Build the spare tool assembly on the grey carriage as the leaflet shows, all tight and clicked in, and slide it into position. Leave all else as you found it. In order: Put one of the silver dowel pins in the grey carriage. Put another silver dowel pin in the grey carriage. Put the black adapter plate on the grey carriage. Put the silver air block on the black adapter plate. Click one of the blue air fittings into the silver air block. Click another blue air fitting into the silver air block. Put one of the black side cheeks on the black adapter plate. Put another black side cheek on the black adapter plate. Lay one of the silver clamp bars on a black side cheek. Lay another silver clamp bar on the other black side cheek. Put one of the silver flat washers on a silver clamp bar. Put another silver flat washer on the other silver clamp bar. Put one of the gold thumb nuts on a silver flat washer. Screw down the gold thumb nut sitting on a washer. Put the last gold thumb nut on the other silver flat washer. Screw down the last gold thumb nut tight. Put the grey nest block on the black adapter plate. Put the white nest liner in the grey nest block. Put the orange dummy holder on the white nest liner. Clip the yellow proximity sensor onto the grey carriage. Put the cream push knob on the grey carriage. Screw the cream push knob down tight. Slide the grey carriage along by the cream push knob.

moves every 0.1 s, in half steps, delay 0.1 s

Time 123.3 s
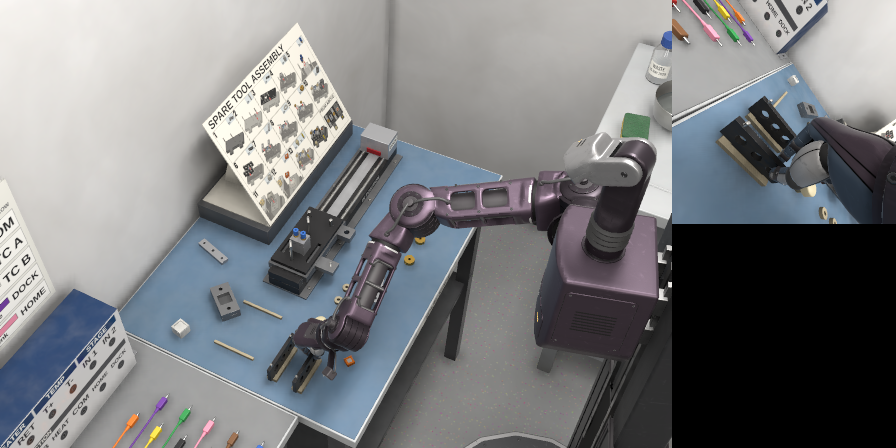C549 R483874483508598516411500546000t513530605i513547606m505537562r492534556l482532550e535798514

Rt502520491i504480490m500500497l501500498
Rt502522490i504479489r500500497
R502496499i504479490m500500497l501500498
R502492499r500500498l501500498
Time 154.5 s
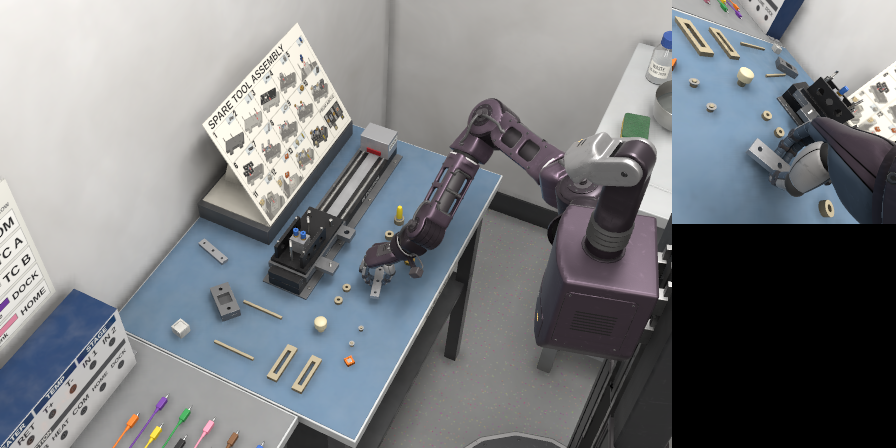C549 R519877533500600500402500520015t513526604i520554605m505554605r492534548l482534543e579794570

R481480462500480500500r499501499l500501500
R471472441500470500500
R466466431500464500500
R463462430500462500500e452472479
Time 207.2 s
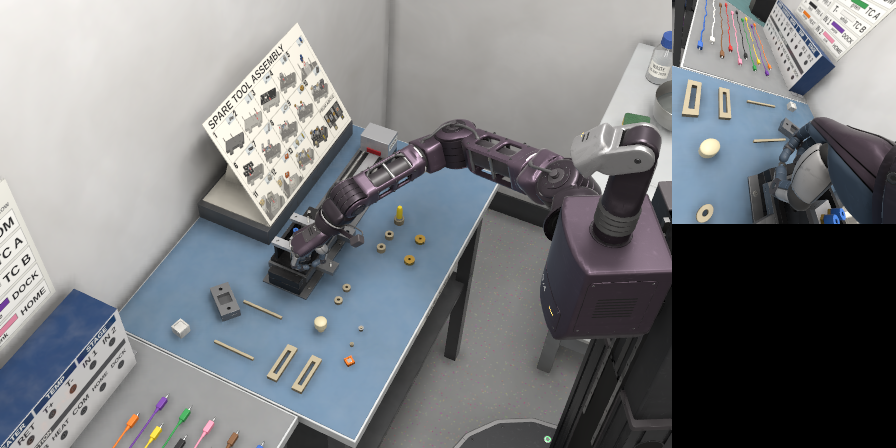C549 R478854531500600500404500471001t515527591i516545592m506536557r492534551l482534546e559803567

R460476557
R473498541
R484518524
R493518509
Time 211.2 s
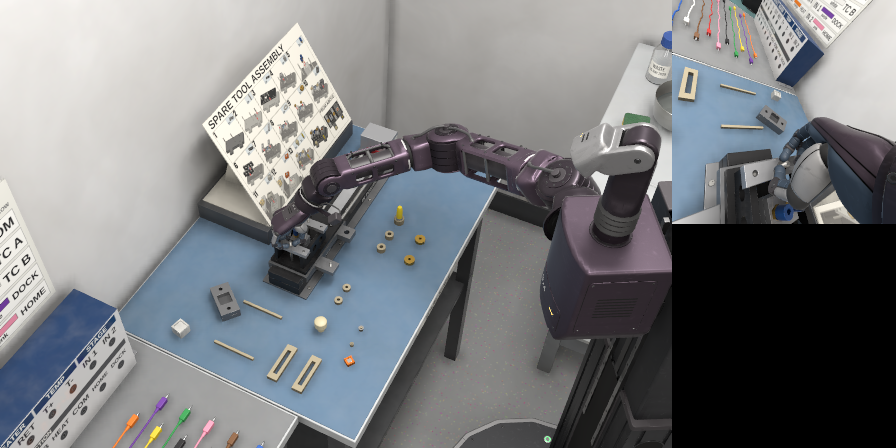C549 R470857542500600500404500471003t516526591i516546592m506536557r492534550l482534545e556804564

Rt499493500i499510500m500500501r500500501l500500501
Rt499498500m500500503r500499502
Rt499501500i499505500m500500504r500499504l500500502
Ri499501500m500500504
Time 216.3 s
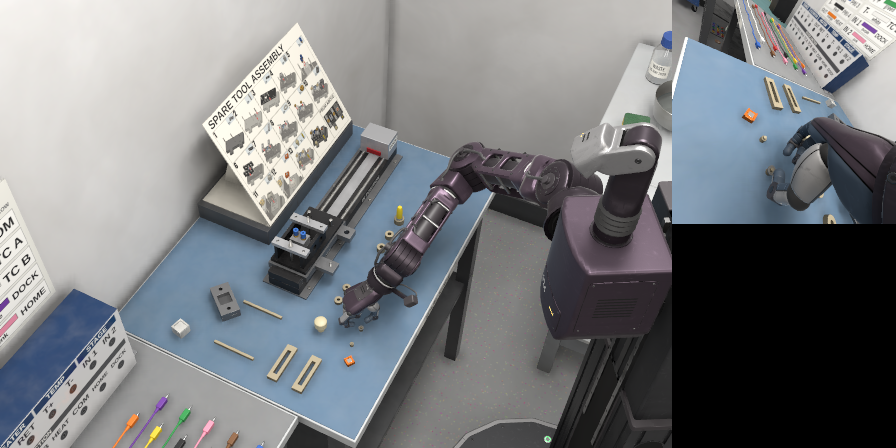C549 R508880506500600500404500471010t514523591i515556592m506536562r492533555l482533550e570820565

R500524500
R502526499
R501520497
R501512497
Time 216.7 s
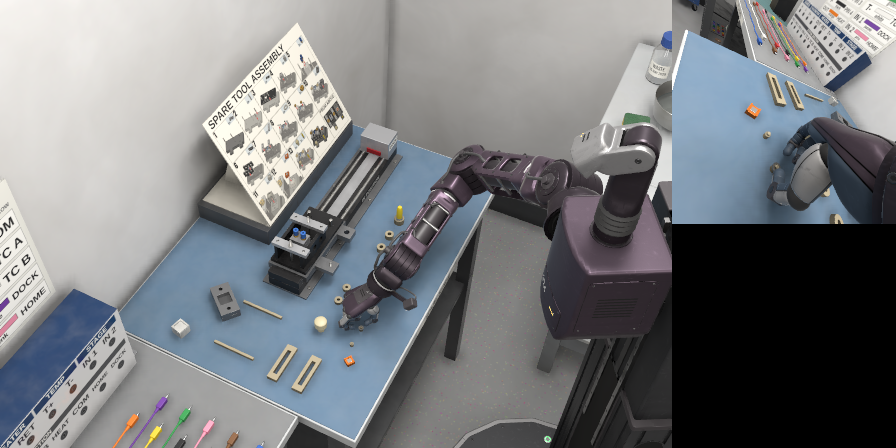C549 R508884506500600500404500471010t514523591i515556592m506536562r492533555l482533550e571822563

R501506497
hold
hold
hold
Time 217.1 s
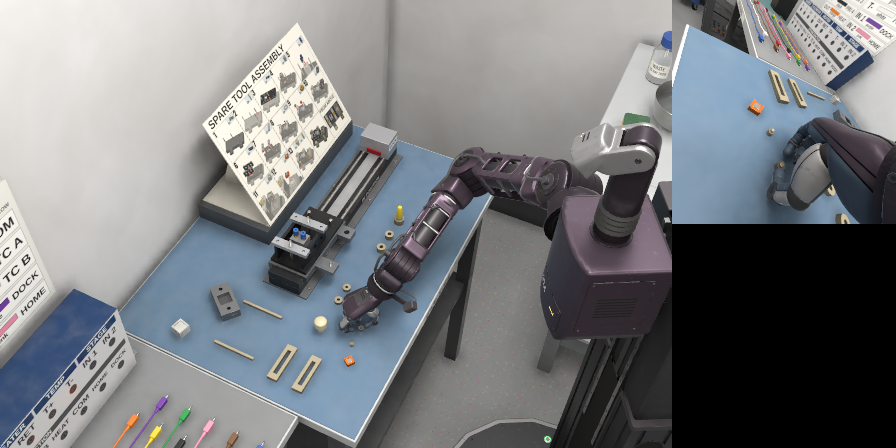C549 R508885506500600500404500471010t514523591i515556592m506536562r492533555l482533550e571822563

R501500497t500505500i500495500
hold
Ri501495500
Rt500498500i501495500
Ri501495500
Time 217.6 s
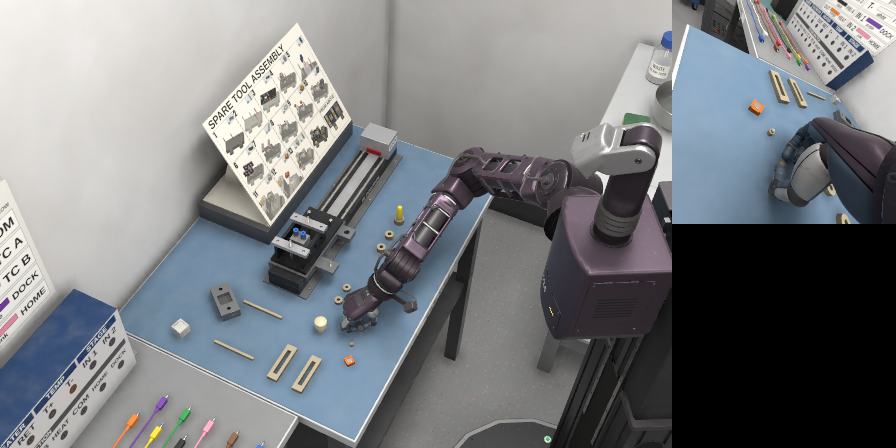C549 R508885506500600500404500471004t514526591i516549592m506536562r492533555l482533550e571822563

Ri500495500
R499500498i500495500
Rt500501499i500499499
Rt500504498i500498498m500500499r500501499l501500499
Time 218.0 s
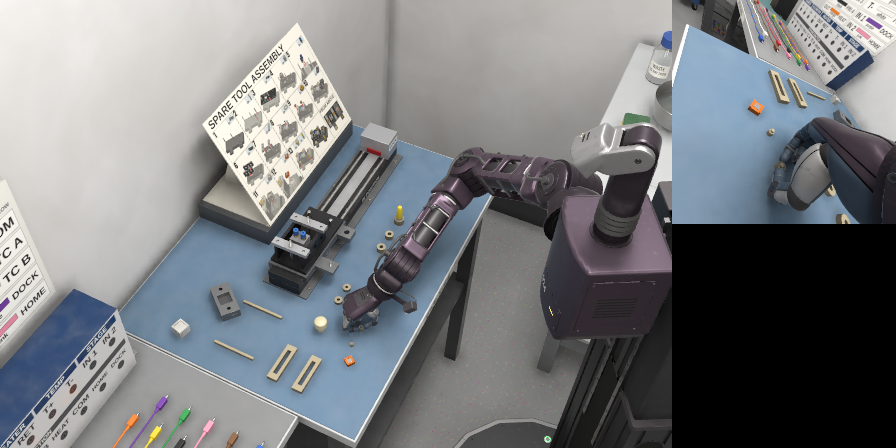C549 R508885506500600500404500471004t514524591i516546592m506536562r492533555l482533550e571822563

Rm500500498r500500498l501500498
R502498499t500503499m500500497
R500494500t500502500r500500498l500500498
R500490500m500500498
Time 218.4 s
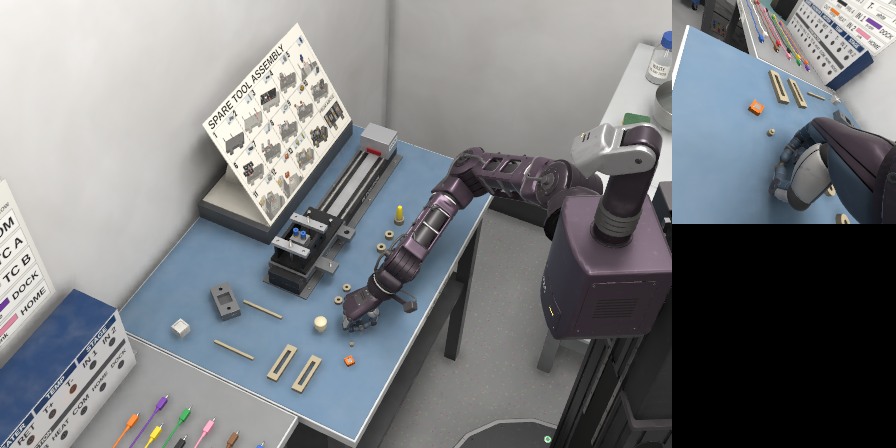C549 R508885506500600500404500471002t515526590i516546591m506536559r492533553l482533548e571822563

R500484500i500497499m500500498r500501498l500501498
R500478500
R501476497
R501480497
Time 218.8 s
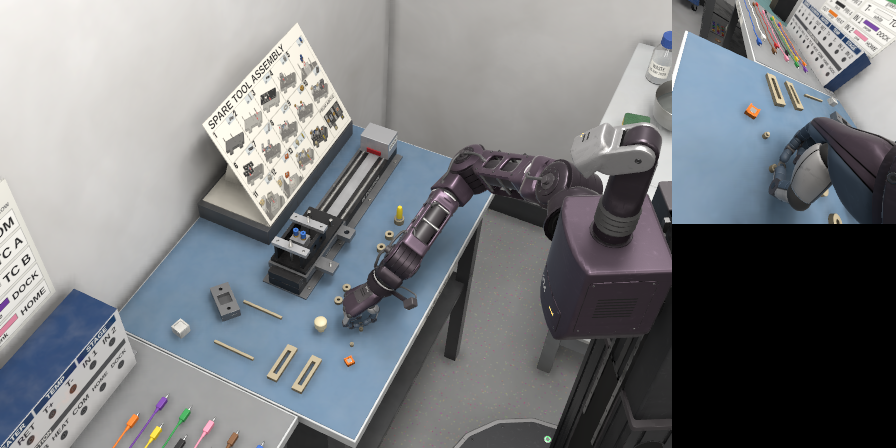C549 R508881506500600500404500471002t515526591i516545591m506536557r492534551l482534546e571820564

hold
hold
hold
R491486516
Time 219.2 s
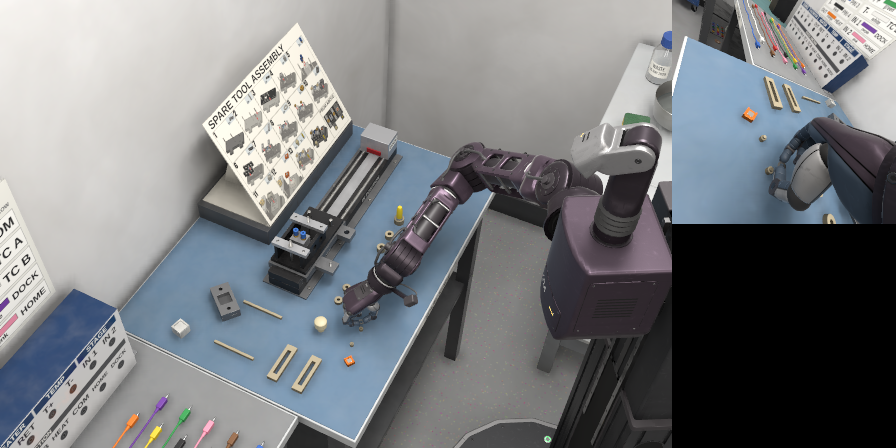C549 R508880506500600500404500471002t515526591i516545591m506536557r492534551l482534546e571820565

R480472536t500503499
R468458556e497450531
R463450569
R455438582
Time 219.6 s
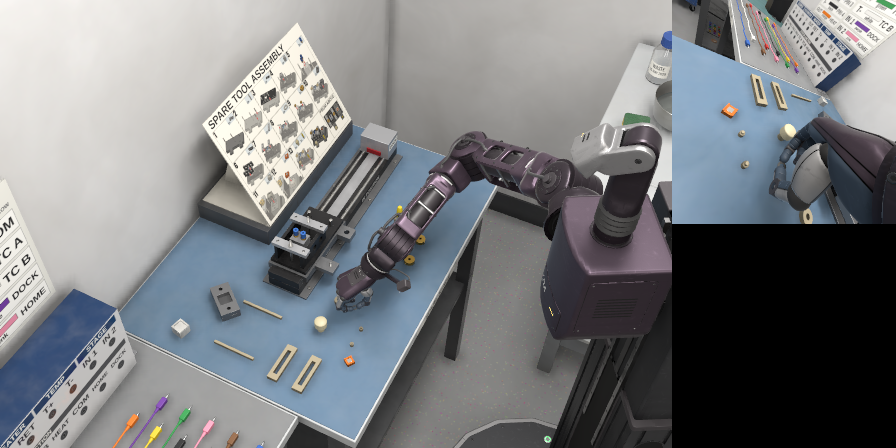C549 R502873516500600500404500471002t514526591i516545591m506536557r492534551l482534546e570812570

R451434588
R451430593r500501499
R451430593t501504498m500501499
R452434590
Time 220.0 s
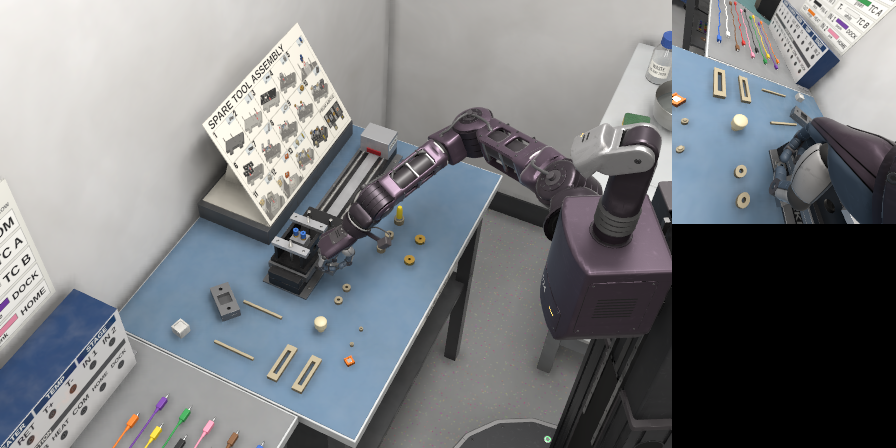C549 R493859535500600500404500471002t514526591i516545591m506537557r492535551l482534546e571801575

R452438586
R458448579
R462460573
R466480565
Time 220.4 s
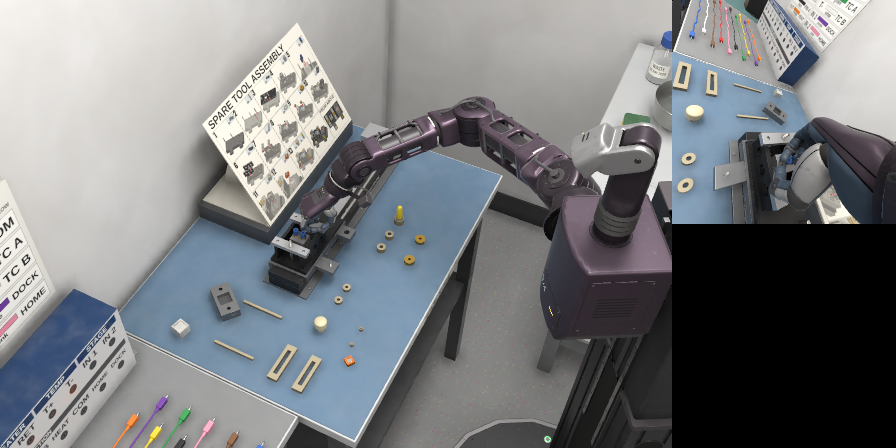C549 R484849552500600500404500471002t515526590i516545591m506537557r492535550l482534546e570796575

R470498555
R481518533
R490528519
R498522505
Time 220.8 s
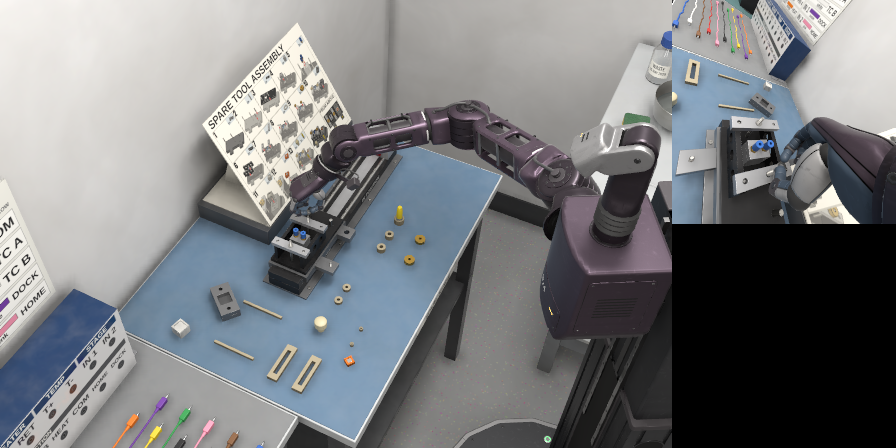C549 R479851560500600500404500471002t515526590i516545591m506537556r492535550l482534546e566798573

hold
hold
hold
hold
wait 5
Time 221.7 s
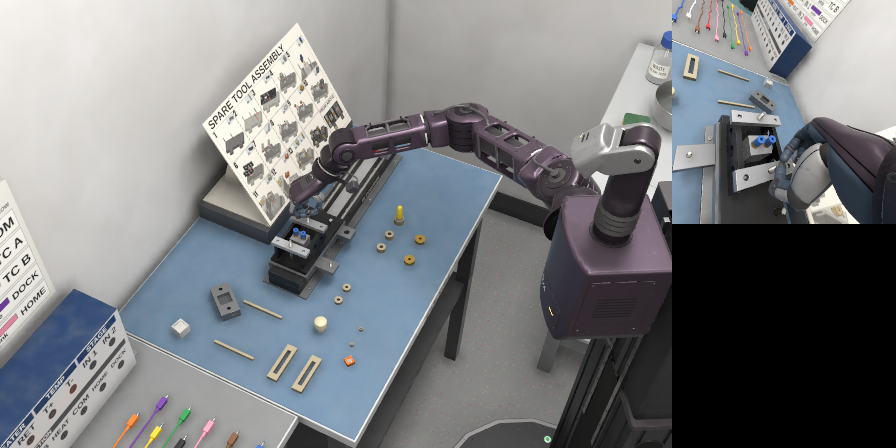C549 R479852560500600500404500471002t515526590i516545591m506537556r492535550l482534546e566799573

hold
R503498497
R502502495
R502504495
R500506496
R501504497
R504502499
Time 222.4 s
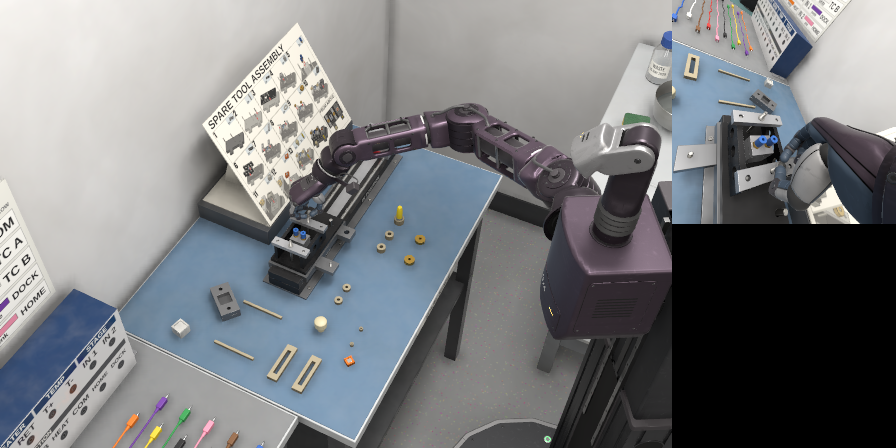C549 R479853560500600500404500471002t515526590i516545591m506537556r492535550l482534546e566799573

R502500499
R499500498
R499500496
R502500495
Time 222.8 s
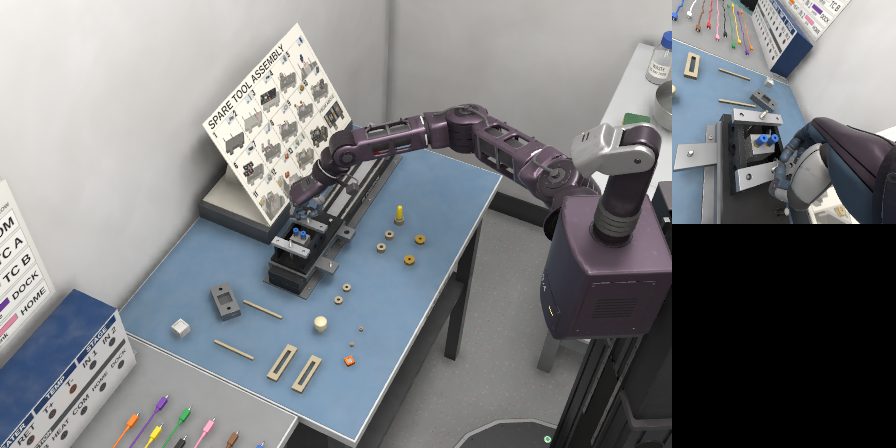C549 R479854560500600500404500471002t515526590i516545591m506537556r492535550l482534546e566799572

hold
R504500499
R502504499
R501506497
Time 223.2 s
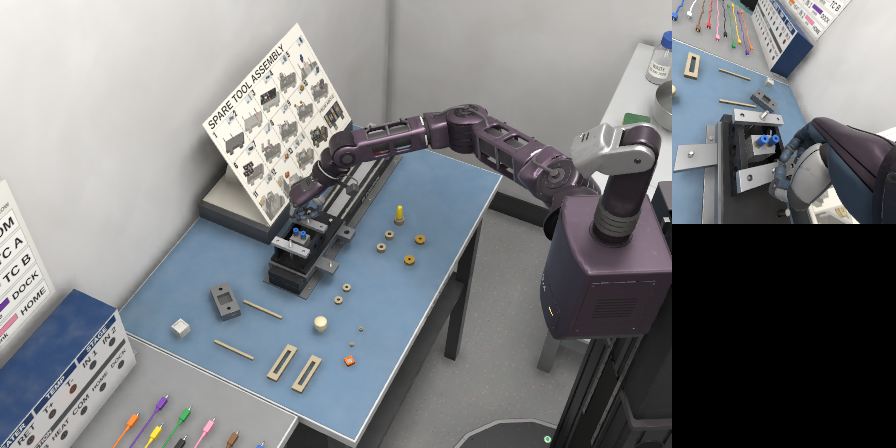C549 R479854560500600500404500471002t515527590i516545591m506537556r492535550l482534546e566799573

R501508497
R501508497
R501508497
R501508497
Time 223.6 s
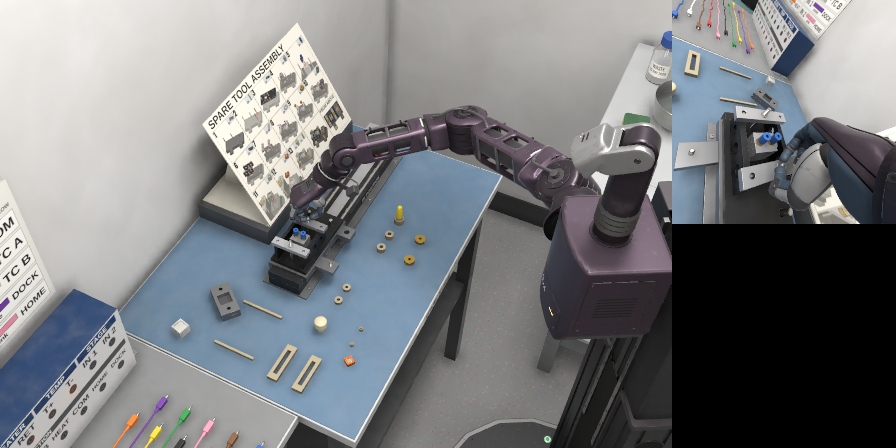C549 R479856560500600500404500471002t515527590i516545591m506537556r492535550l482534546e566800572

R501506497
hold
hold
hold
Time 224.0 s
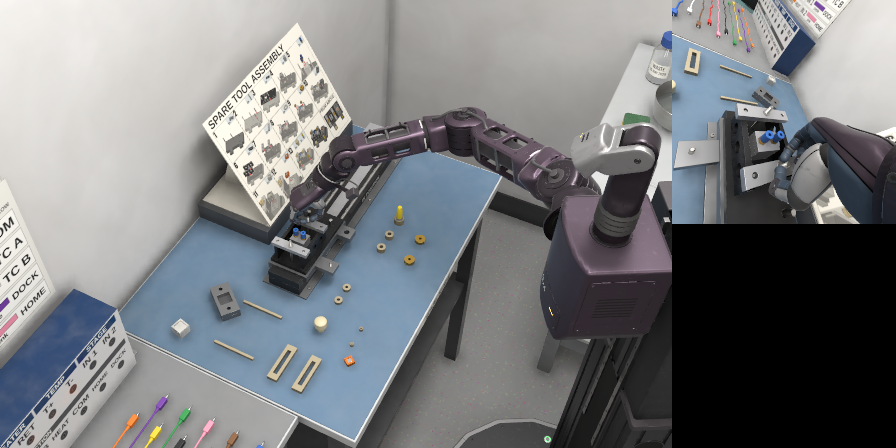C549 R479857560500600500404500471002t515527590i516545591m506537556r492535550l482534546e566801572

Rt500502499i500499500
Rt500501500i500499500
Rt500498500i500502500
Rt500495500i499504499
Rt500493500i499510500m500500501r500500501l500500501
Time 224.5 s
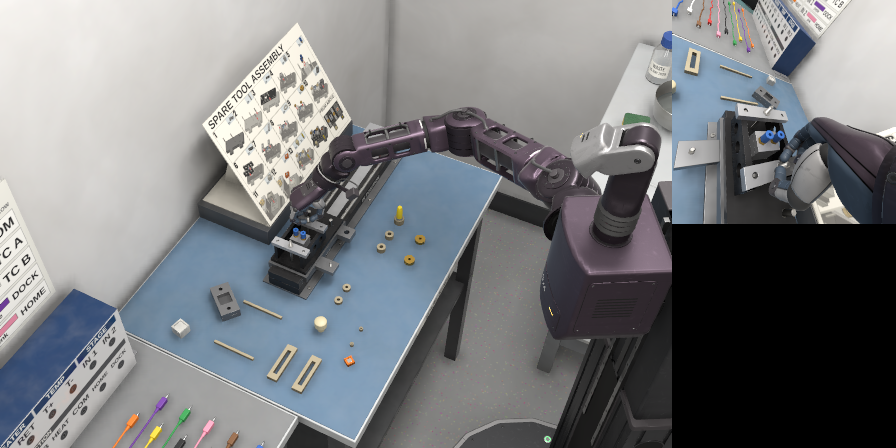C549 R479857560500600500404500471003t515526590i516546592m506537556r492535550l482534546e566801572

Rt500497500m500499503r500500502
Rt500501500m499499504
Rt500503500m499500504l500500501
Rr499500502l500500501
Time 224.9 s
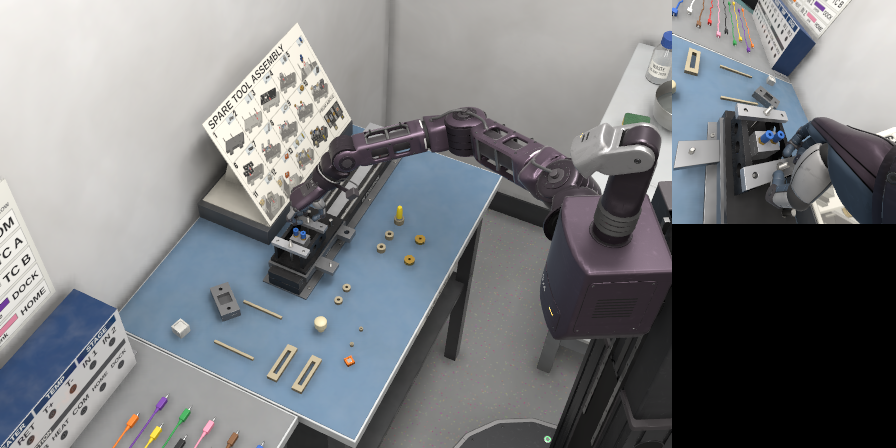C549 R479857560500600500404500471011t514522591i515555592m505536560r492535552l482534547e566801572

Rm500500502l500500501
Rl500500501
Rr500500501l500500501
R502496499
R502490499
R501476497r500499501
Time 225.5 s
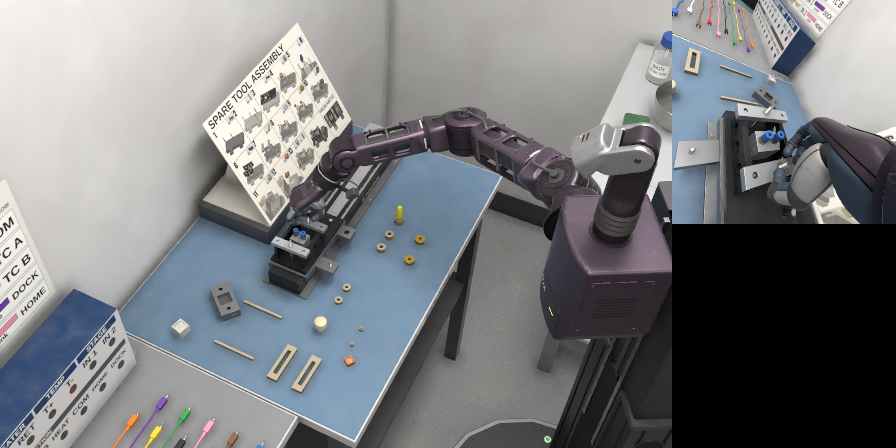C549 R479857560500600500404500471009t514524590i515555592m505536562r491535554l482534549e566800572

R503462497
R501458497
R502464499
R501476497
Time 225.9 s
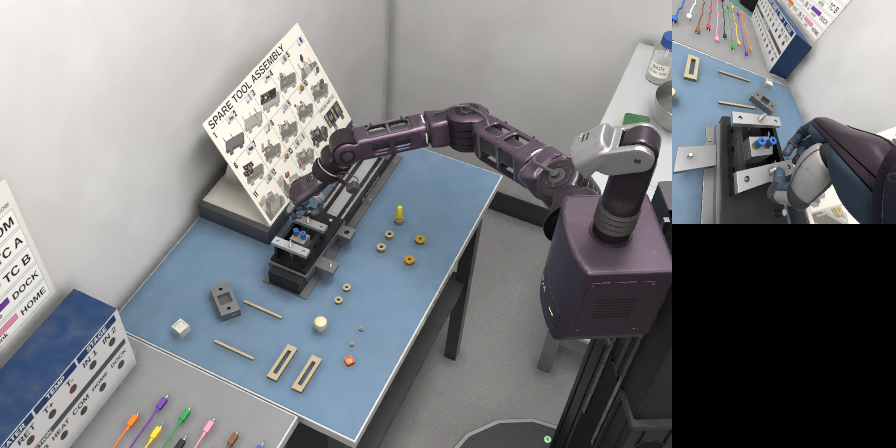C549 R479850560500600500404500471009t514524590i515555592m505536562r491534555l482534549e567798573

hold
hold
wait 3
Rt500500501i499501502
Rt500494507i498507508
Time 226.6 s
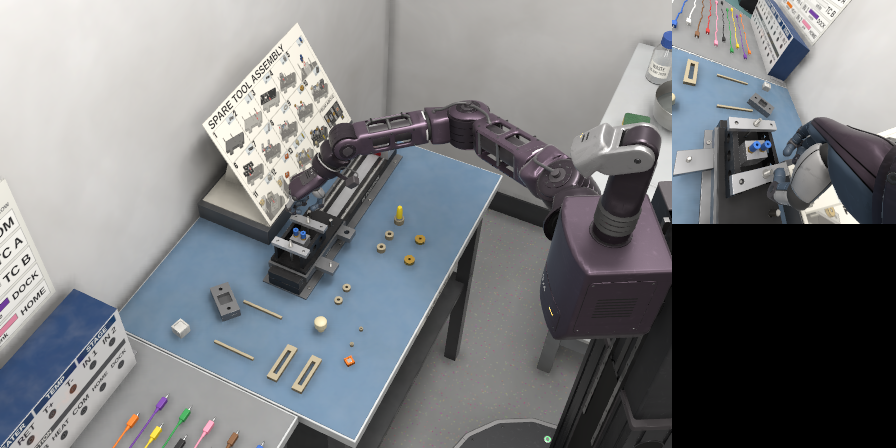C549 R479848560500600500404500471010t514524591i514556592m505536562r491534555l482534549e567797573

Rt500482513i498520513
Rt501471512i499527510
Rt498472505i500524503
Rt498482500i501514499l501499501
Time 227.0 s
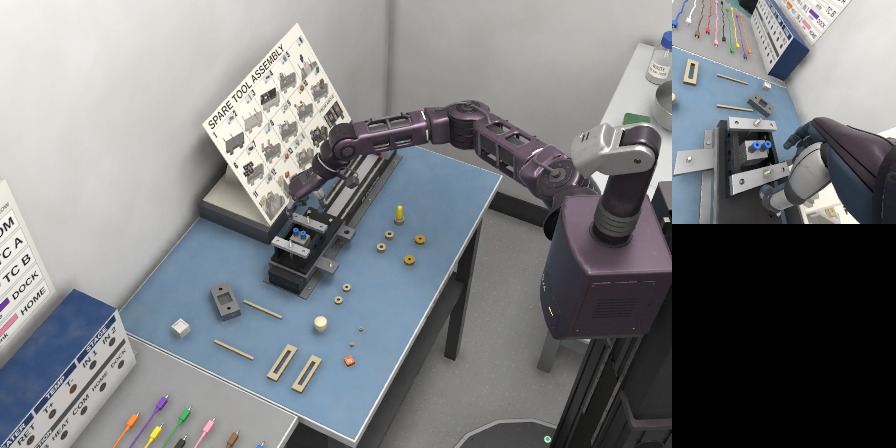C549 R479848560500600500404500471050t515497605i512583605m505536562r491534555l482534549e567797573

hold
hold
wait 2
R510476498t500512501i500488501
R522460496e522474517
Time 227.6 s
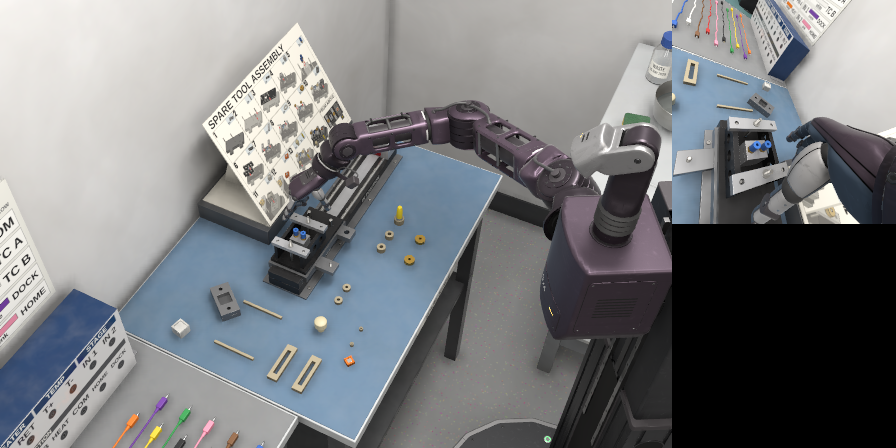C549 R479848560500600500404500471060t513490603i513589604m505536562r491534555l482533550e567797574

R553468492501500502500t500514501i500485501
R584496488t500512500i500487500
R604530486t500513500i500487500
R609554487498500501500t500503500i500498500
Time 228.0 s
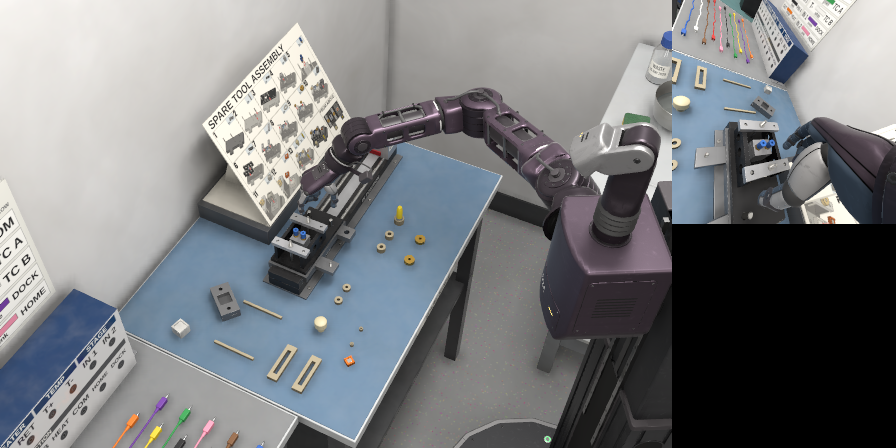C549 R491844558499600501404499471033t513507605i513569605m505536562r491534555l482533550e580790580

R608568485t500506500i500496500m500500498r500500498l500500499
R605574484498500501500t500502500m500500501r500500501l500500501
R602574485m500500501r500500501
R595572486t500499500i500499500m500500501r500500501l500500501
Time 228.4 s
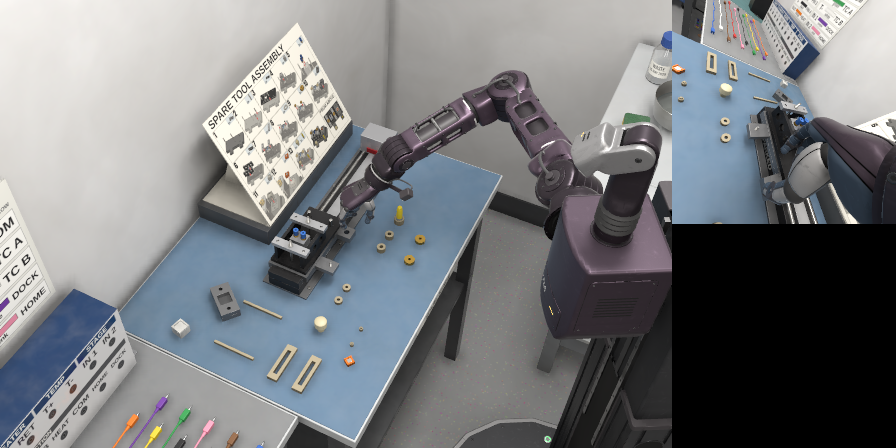C549 R512858556498600500404498471025t513513605i513564605m505536562r491534555l482533550e592785584

R587564487t500505499i500495499m500500499r500500499l500500499
R580560485498500501500t500502500i500499500m500500499r500500499l500500499
R568550488t500505500i500496500
R558542490t500500501i500502500m500500501
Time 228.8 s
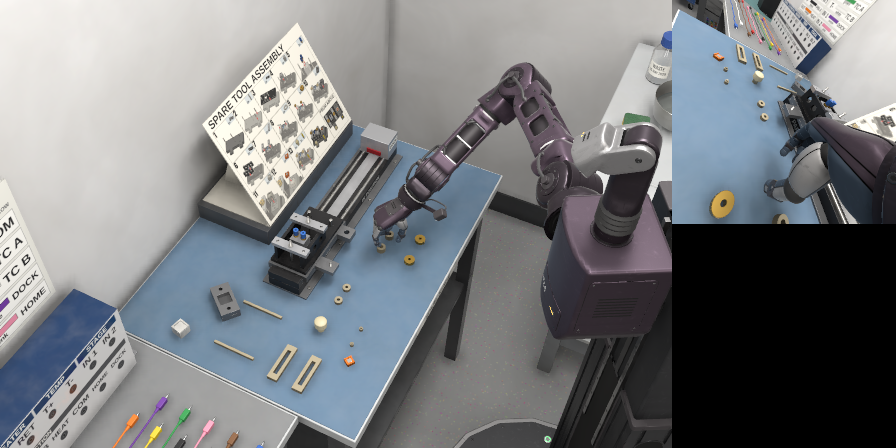C549 R529871554497600499404497471021t513516604i513562605m505536562r491534555l482533550e596783585

R546534492500498500500r500500501l500500501
R536526494t500499500
R521516494
R507506497
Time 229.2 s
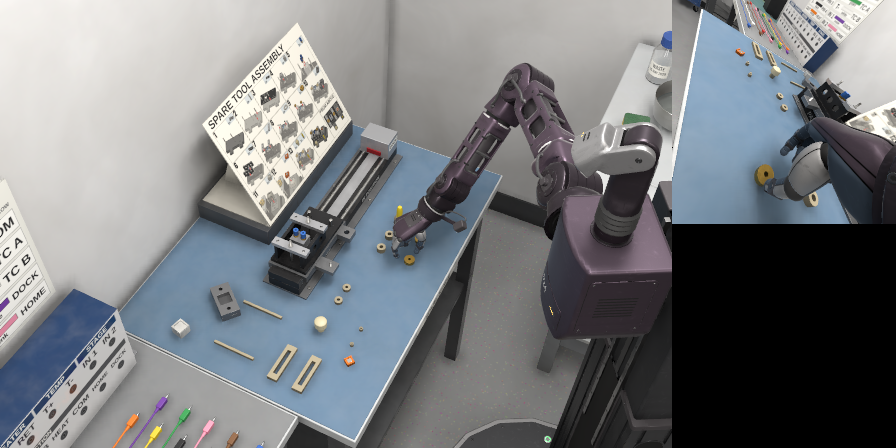C549 R538877552497600499405497470021t513516605i513563605m505536563r491534556l482533550e597783585

hold
hold
hold
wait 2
R497500499
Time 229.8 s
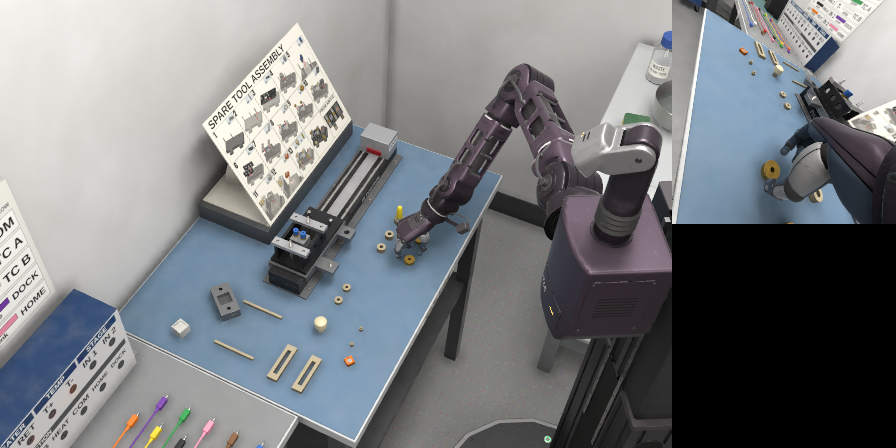C549 R538878552497600499405497470021t513516605i513563605m505536563r491534556l482533550e597783585

hold
R497500499
hold
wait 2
R499510498
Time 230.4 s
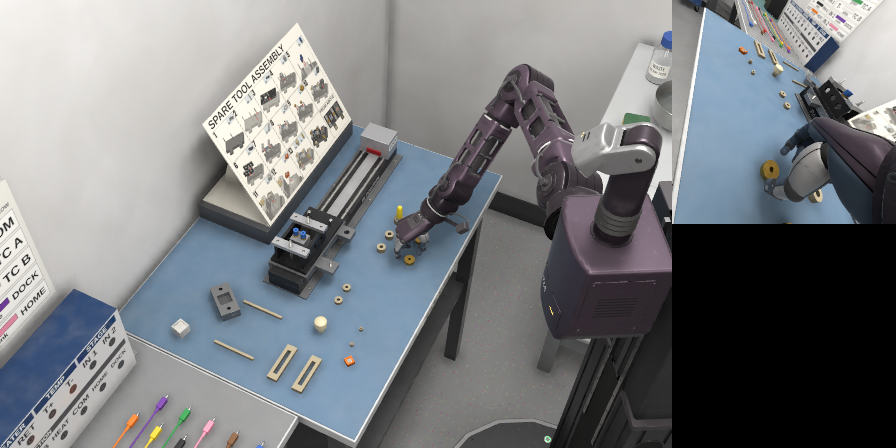C549 R538878553497600499405497470021t513516605i513563605m505536563r491534556l482533550e596784585

R499520498
R499524498
R499518498
R499510498
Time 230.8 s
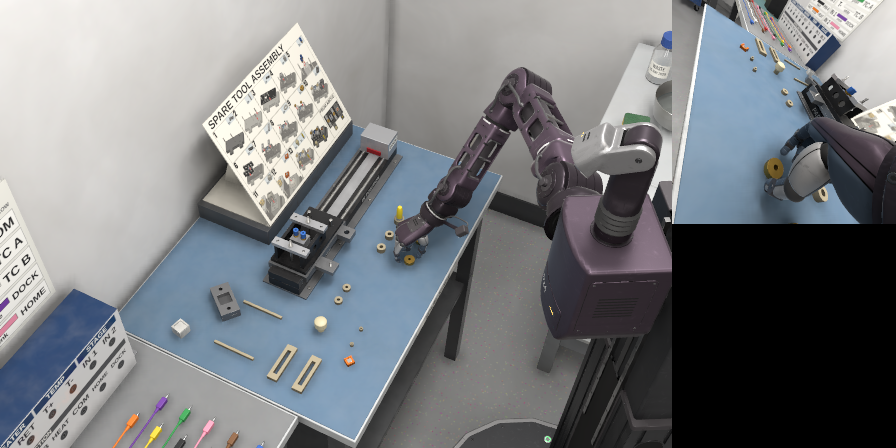C549 R538881553497600499405497470021t513516605i513563605m505536563r491534556l482533550e595787584

R499506498
hold
hold
hold
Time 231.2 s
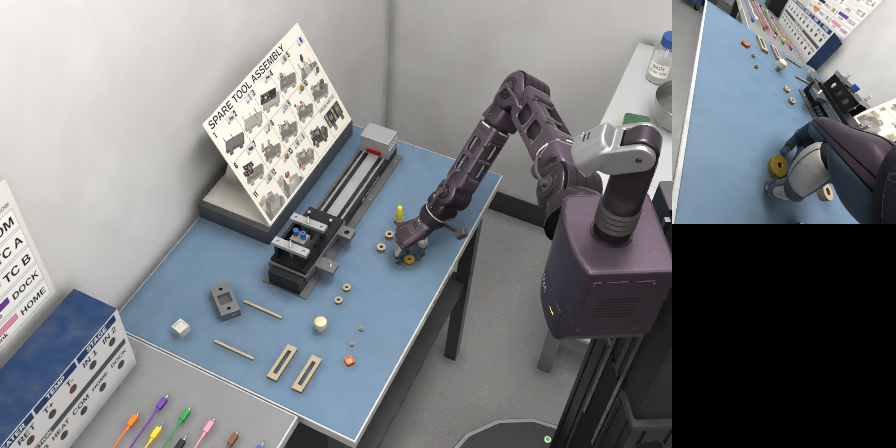C549 R538883553497600499405497470021t513516605i513563605m505536563r491534556l482533550e595787584

Rt500511500i500490501
hold
Rt500506500i500490500
Rt500500499i500497499
Rt500505498i500493498m500500499r500500499l501500499
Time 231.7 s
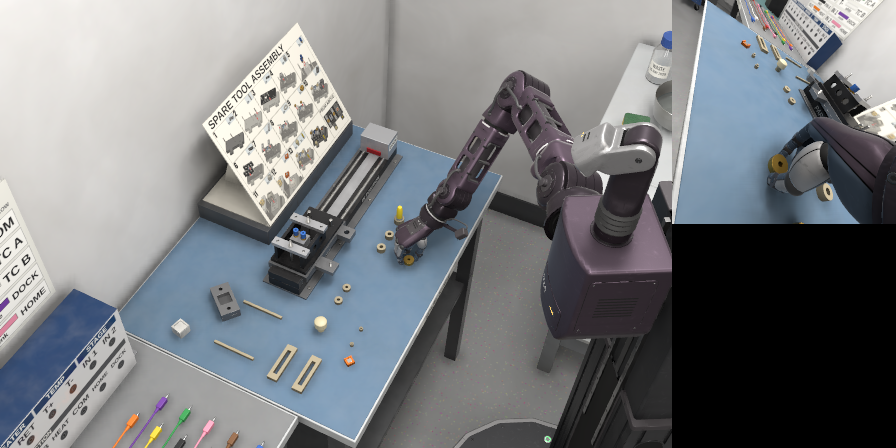C549 R538883553497600499405497470011t513522605i513556606m505536563r491534556l482533550e595787584

Rt501511497i501490497m500500497r500500497l501500498
R499498498
R499494498m500500497l501500498
R499488498m500500497r500500498l501500498
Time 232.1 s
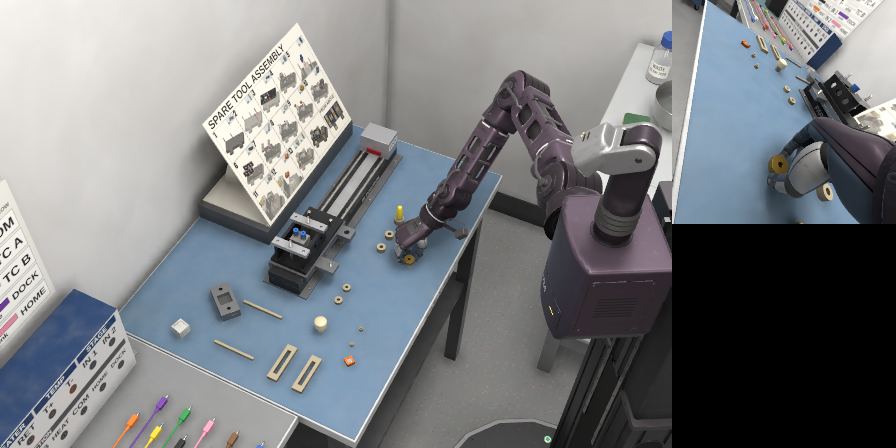C549 R538883553497600499405497470010t513523604i513555605m505536560r492534553l482533549e595787584

R499482498r500500498
R501478497m500500497r500500498l500500498
R499476498
R499480498m500500497r500500498l500500498
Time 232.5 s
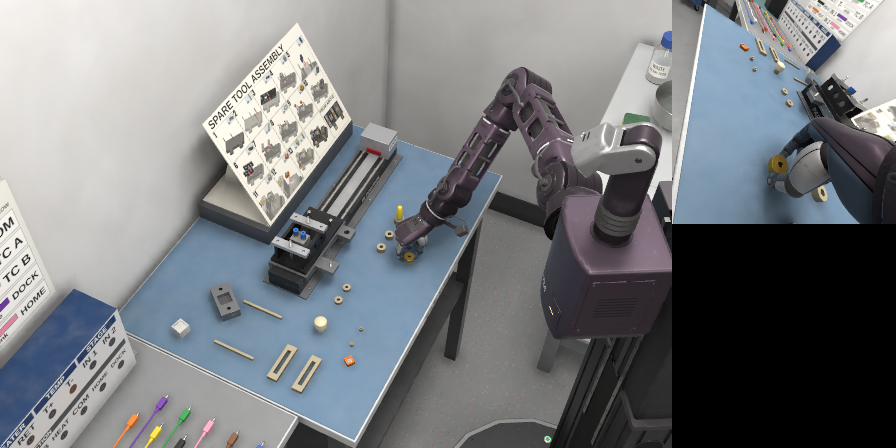C549 R538879553497600499405497470010t513523604i513555605m505537557r492534551l483533546e596784585

hold
R499496498
Rt500509498m500501498r500501498l500501498
hold
R497496497500502500500
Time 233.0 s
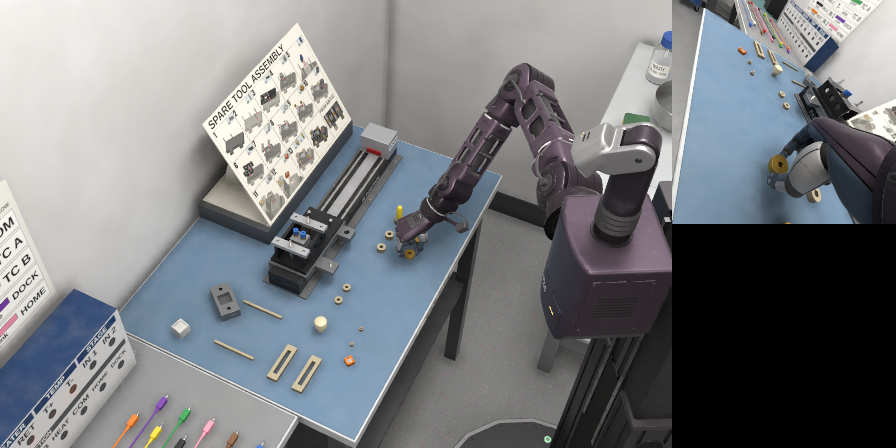C549 R538877553497600499405497470010t513523604i513555605m505537553r492534549l482534544e597783585

R478488494500508500500
R453476491500516500500r500501499l500501499
R428466488500524500500
R412458486500528500500
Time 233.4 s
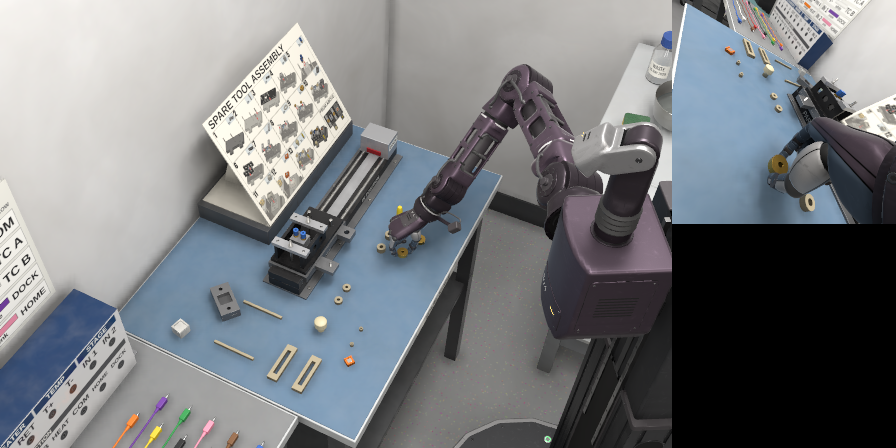C549 R530873552497600499402497480010t513523604i513555605m505538553r492535548l482535543e595785584

R398450483502532499500
R389444480502536499500e445538486
R386442479500540500500e432536480
R382440480501540502500
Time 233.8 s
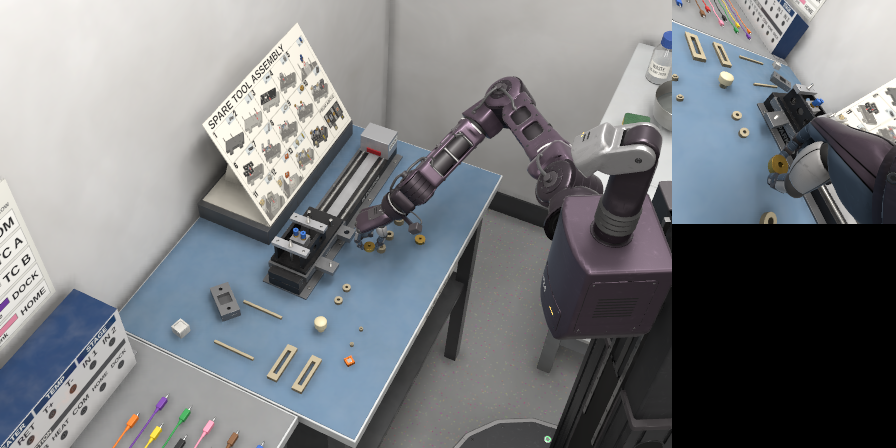C549 R508863549498600500400498504010t513523604i513555605m505538553r492535547l482535542e584792582

R387442481501538502500
R394446482500536500500
R403450483501534502500
R412456484501530502500
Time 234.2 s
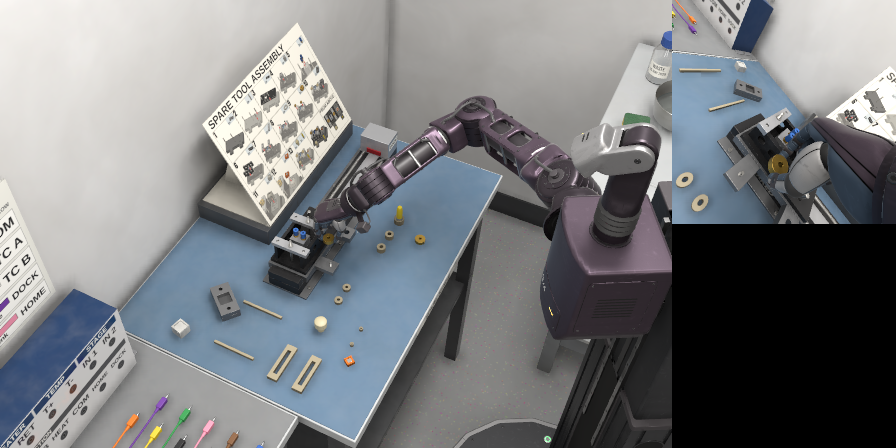C549 R484851545498600500405498531010t513523604i513555605m505538553r492535547l482535542e568798574

R424464487503526501500
R435472489503522501500
R451490491503518501500
R465504494501514502500
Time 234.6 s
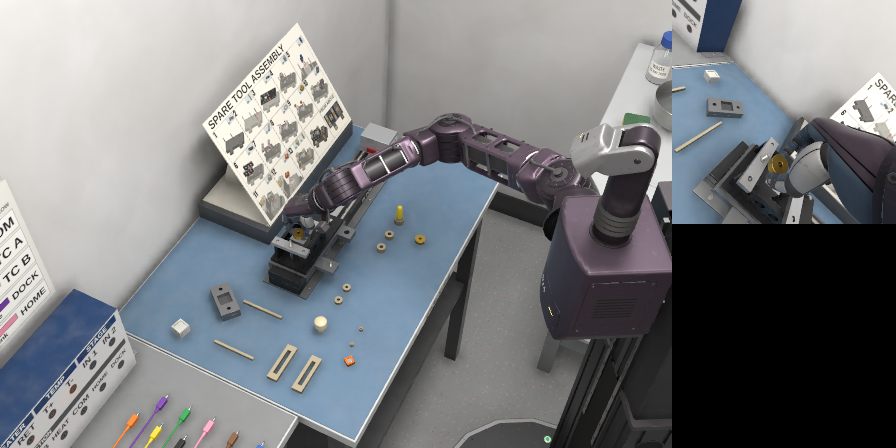C549 R473847543498600501410498544010t513523604i513555605m505538553r492535547l482535542e555800565

R483508496
hold
hold
R502498499
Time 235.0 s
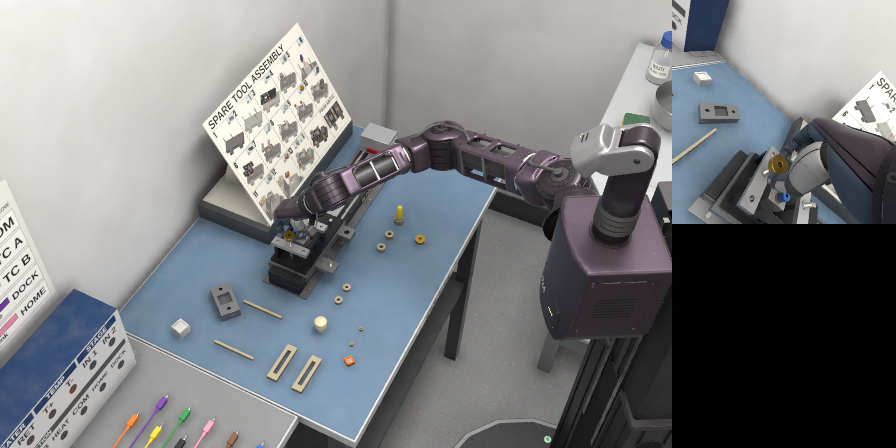C549 R471848543498600501412497547010t513523604i513555605m505538553r492535547l482535542e553801563

hold
hold
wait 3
R506498498
hold
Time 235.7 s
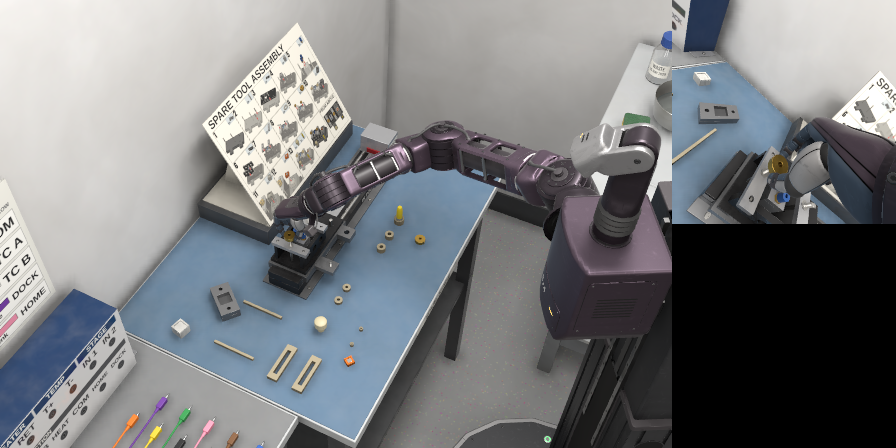C549 R471848543498600501411497546010t513523604i513555605m505538553r492535547l482535542e553801563

hold
Rt499509498r499501499
hold
hold
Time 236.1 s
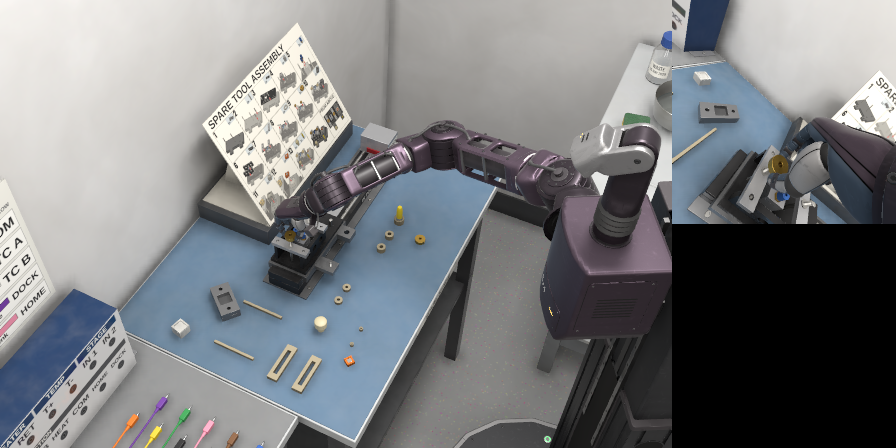C549 R471848543498600501412497546010t512523604i513555605m505538553r491536547l482535542e554801563

hold
R501502497
R501504497
R501506497
